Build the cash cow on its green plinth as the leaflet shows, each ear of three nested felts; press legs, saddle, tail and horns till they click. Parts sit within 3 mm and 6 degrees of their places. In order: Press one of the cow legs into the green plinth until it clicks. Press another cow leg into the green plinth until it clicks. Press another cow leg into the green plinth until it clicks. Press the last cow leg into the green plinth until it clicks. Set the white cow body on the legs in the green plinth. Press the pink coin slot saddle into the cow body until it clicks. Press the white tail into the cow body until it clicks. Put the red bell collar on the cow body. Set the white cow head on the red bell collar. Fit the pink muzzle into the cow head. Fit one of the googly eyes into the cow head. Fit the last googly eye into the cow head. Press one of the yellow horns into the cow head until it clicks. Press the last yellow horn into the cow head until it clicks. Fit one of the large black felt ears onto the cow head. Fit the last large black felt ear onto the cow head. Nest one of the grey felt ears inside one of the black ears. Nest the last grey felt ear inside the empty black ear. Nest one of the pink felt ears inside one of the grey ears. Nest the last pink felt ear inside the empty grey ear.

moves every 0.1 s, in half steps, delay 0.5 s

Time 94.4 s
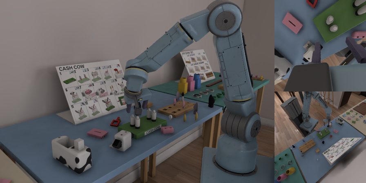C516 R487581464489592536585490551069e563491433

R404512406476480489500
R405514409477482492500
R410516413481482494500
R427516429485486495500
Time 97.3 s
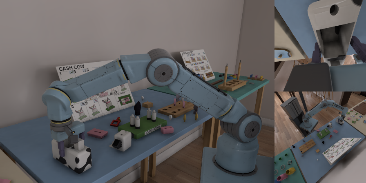C516 R442603419500600500563500578069e519528427

hold
hold
R500500500500500500490
hold
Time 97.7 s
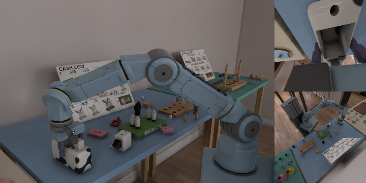C516 R442603419500600500563500578058e519528427

hold
hold
hold
R505466509500504500500
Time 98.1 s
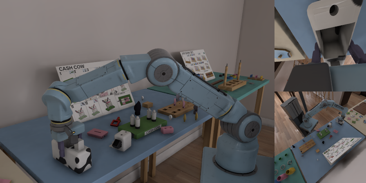C516 R442603419500600500563500578058e519528427

R513428519500508500500
R527398537500518500500
R542394552500530500500
R559414577500544500500
R572446594500552500500e564432523
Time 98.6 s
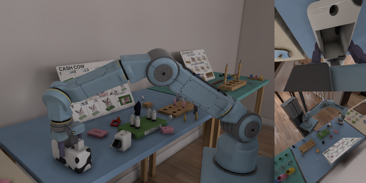C516 R442601420500600500564500577058e520526427

R578474603501558498500
R583490608501560498500
R583498612501560498500
R585498613501562498500
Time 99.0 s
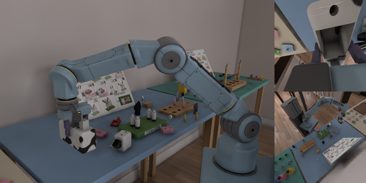C516 R449581429499600500576501565058e531512432

R585498609501562498500
R583498608500562500500
R584498610500562500500
R583500608501560498500
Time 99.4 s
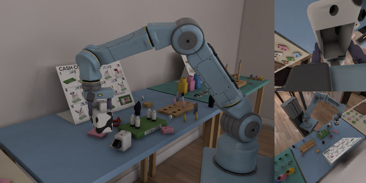C516 R468577455500600500598500521058e544500438

R580506604501558498500
R575510600500554500500
R560514580500544500500
R542516557498532499500
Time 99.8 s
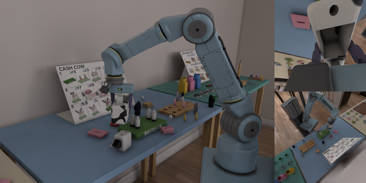C516 R487576479499600500596501474058e554494444

R521510527499516497500
hold
hold
hold
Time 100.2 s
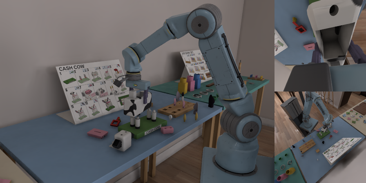C516 R501578498499600500580501441058e557492450

hold
hold
hold
hold
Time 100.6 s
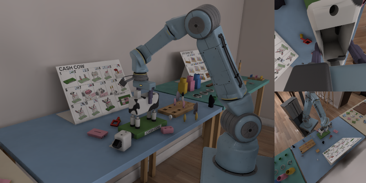C516 R505580503500600500574500432058e556492452

hold
R500506500e492502494
R499512502500502500500
R497514501
R500508500
hold
R500500500
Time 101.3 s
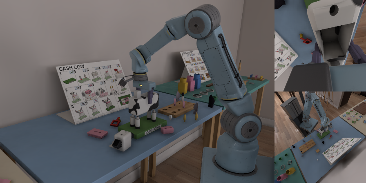C516 R505581503500600500574500432058e555492451

hold
hold
hold
R500506500
